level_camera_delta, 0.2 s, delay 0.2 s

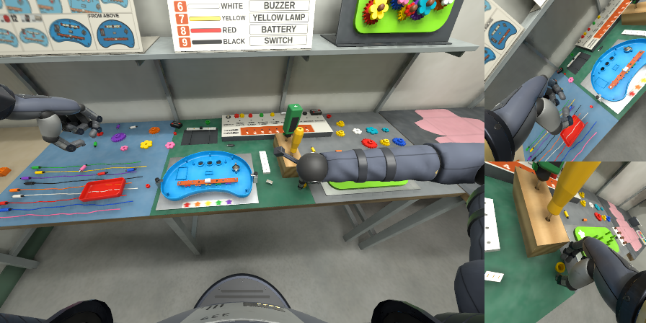R 224 504 342, 0 100 1, 65 0 76, 34, tips 15 22 125, 23 72 125, 6 71 125, -10 40 66, -21 39 60. L -360 266 293, 0 100 0, -25 0 -97, 7, tips 17 -31 106, 18 -63 108, 7 -43 74, -10 -41 66, -22 -39 59. Base. Head 0 49. Camera 534, 0 75 66, 100 0 0

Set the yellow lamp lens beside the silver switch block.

R501508500499500500501t500500499i500499500m500501501r500500499l500500501 L500500500500500500501t500500500i500500501m500500499r500500500l500500499 B500500500 E500499
